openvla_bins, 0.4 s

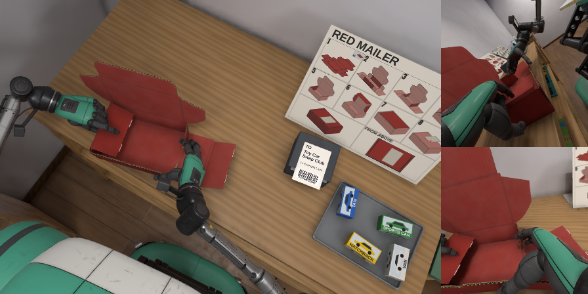R -136 34 944, -63 -18 75, 56 -78 28, 96, tips 15 -15 122, 22 106 123, 1 117 122, -13 110 121, -28 106 101. L -333 -47 976, 36 38 85, -90 -7 42, 35, tips 15 -18 124, 15 -93 126, 6 -44 66, -10 -40 64, -21 -40 58. Base. Camera 960, 2 -34 -94

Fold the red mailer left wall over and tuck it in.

128 128 128 128 128 128 254 128 128 128 128 128 127 129 128 127 128 128 128 128 128 128 128 128 128 128 128 128 75 128 125 128 128 131 128 128 128 128 128 128 128 128 128 128 128 128 128
